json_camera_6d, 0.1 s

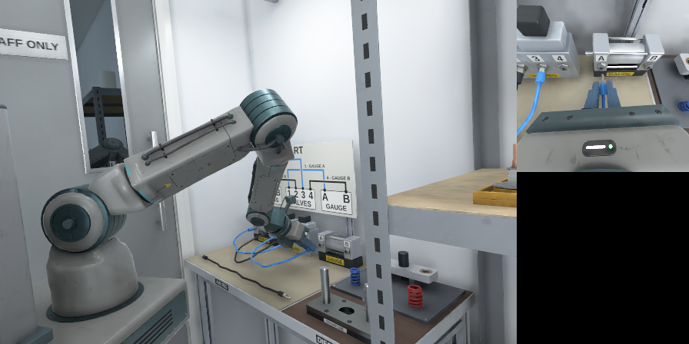R 163 237 1005, 71 56 43, 59 -12 -80, 13. Base. Camera 389, -8 -99 -8
{"arm": {"position": [0.163, 0.237, 1.005], "rotation": [0.396, -0.820, 0.413, 0.588, -0.119, -0.800], "gripper": 0.013}, "base": [0.000, 0.000, 0.000]}

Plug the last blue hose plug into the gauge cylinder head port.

{"arm": {"position": [0.164, 0.236, 1.006], "rotation": [0.398, -0.820, 0.411, 0.586, -0.117, -0.802], "gripper": 0.000}, "base": [0.000, 0.000, 0.000]}
